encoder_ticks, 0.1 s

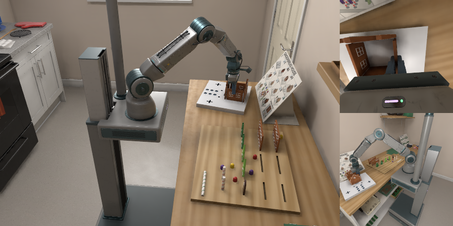R joints -25 50 21 86 -30 45 73, 541 359 86, 10 -2 -99, -23 -97 0, 6. Torso joints 605. Base. Camera 359 -1272 984, -10 83 -55, 99 11 -1
1762,2622,2283,3029,1710,2562,2874,6,605,0,0,2048

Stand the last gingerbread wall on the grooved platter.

1762,2625,2282,3028,1710,2560,2874,5,605,0,0,2048
